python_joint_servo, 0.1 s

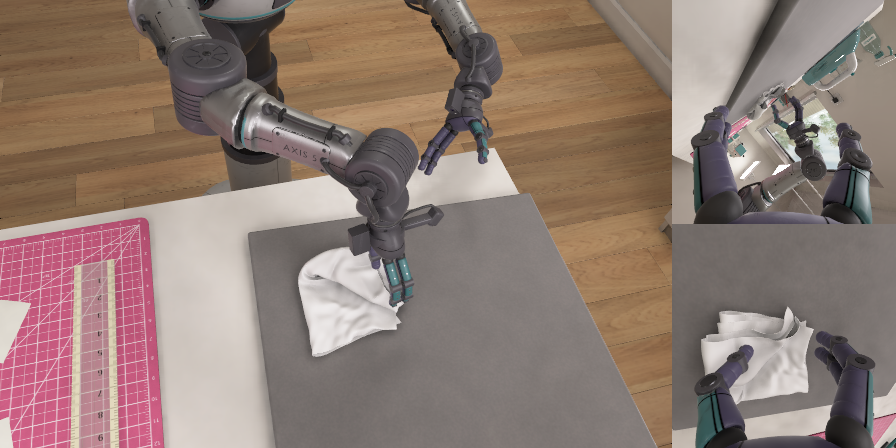R joints 97 41 80 47 -90 -79 42, 475 -342 911, 21 -11 -97, 79 -57 23, 51, tips 0 -31 96, 8 31 97, -8 31 97. L joints 73 1 103 47 132 34 -23, 466 -133 921, 23 -93 -29, 74 -3 67, 83, tips 0 50 95, 8 -49 96, -8 -49 96. Torso joints 272. Camera 583 -679 1510, -28 51 -82, 85 52 3
right.servo_j([1.699, 0.713, 1.403, 0.827, -1.573, -1.378, 0.738])
right.gripper.move(0.051)
right.move_thumb(0.000, -0.031, 0.096)
right.move_index(0.008, 0.031, 0.097)
right.move_middle(-0.008, 0.031, 0.097)
left.servo_j([1.277, 0.018, 1.803, 0.819, 2.296, 0.599, -0.400])
left.gripper.move(0.083)
left.move_thumb(0.000, 0.050, 0.095)
left.move_index(0.008, -0.049, 0.096)
left.move_middle(-0.008, -0.049, 0.096)
torso.move(0.272)

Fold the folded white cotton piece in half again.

right.servo_j([1.707, 0.709, 1.453, 0.834, -1.609, -1.425, 0.757])
right.gripper.move(0.052)
right.move_thumb(0.000, -0.032, 0.096)
right.move_index(0.008, 0.032, 0.097)
left.servo_j([1.272, 0.016, 1.805, 0.814, 2.297, 0.600, -0.408])
left.move_index(0.008, -0.049, 0.097)
left.move_middle(-0.008, -0.049, 0.097)
torso.move(0.274)
